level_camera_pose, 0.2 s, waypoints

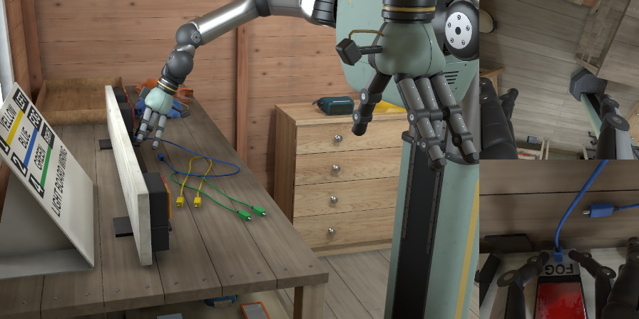R -278 486 1556, -49 86 -15, 30 0 -96, 30, tips 0 -25 145, 23 101 130, 0 23 146, -23 100 132. L 196 216 682, 0 100 0, -40 0 92, 126, tips 0 76 145, 23 -101 130, 0 -74 147, -23 -101 130. Base. Camera 541, 0 34 94, 100 -1 0
R431622639451586485530500404030t500500500i500500500m500500500r500500500 L549554420500600500460500592126t500500500i500500500m500500500r500500500 B500500500

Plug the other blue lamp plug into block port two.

R431622639451586485530500404029i500501499r500502499 Li500498498r500498498
